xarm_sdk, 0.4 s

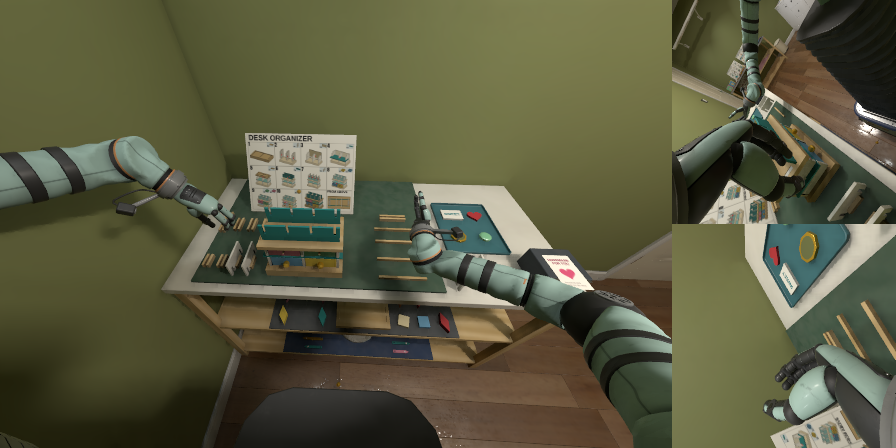R 639 -227 1017, 82 9 57, 57 -26 -78, 25, tips 13 21 105, 18 58 105, 3 58 106. L 472 302 1050, 16 -1 -99, 11 99 1, 24, tips 13 -21 104, 17 -58 105, 4 -58 105. Base. Camera 108 4 1443, 69 3 -72, 4 -100 0
right.set_servo_cartesian([639.3, -227.3, 1017.3, -54.1, -15.2, -94.3])
right.set_gripper_position(260)
right.move_thumb(12.8, 20.8, 104.5)
right.move_index(18.2, 58.1, 105.3)
right.move_middle(3.0, 58.0, 105.8)
left.set_servo_cartesian([472.1, 301.5, 1050.5, 179.6, 9.2, 173.7])
left.set_gripper_position(257)
left.move_thumb(12.6, -20.8, 104.3)
left.move_index(17.4, -57.9, 105.0)
left.move_middle(3.6, -57.7, 105.4)
base.move(0.0, 0.0, 0.0)

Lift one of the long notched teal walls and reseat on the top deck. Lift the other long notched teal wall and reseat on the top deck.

right.set_servo_cartesian([638.7, -183.7, 1022.9, -47.5, -27.6, -87.7])
right.set_gripper_position(262)
right.move_thumb(12.9, 20.7, 104.5)
left.set_servo_cartesian([472.3, 301.6, 1050.4, 179.5, 9.2, 173.7])
left.move_thumb(12.8, -20.8, 104.3)
left.move_index(17.3, -57.1, 104.9)
left.move_middle(3.7, -57.8, 105.4)
base.move(0.1, 0.0, 0.0)
